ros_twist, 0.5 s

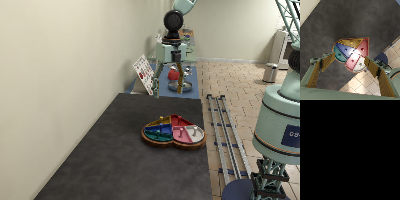R 145 -643 242, 0 -1 -100, -62 79 -1, 125. Base. Camera 1123 -543 646, -89 -18 -42, -20 98 1

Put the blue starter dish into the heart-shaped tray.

twist: {linear: {x: -0.015, y: 0.021, z: 0.044}, angular: {x: -0.01, y: 0.00, z: 0.00}}
gripper: {position: 0.176}
cmd_vel: {linear: {x: 0.000, y: 0.000}, angular: {z: 0.000}}
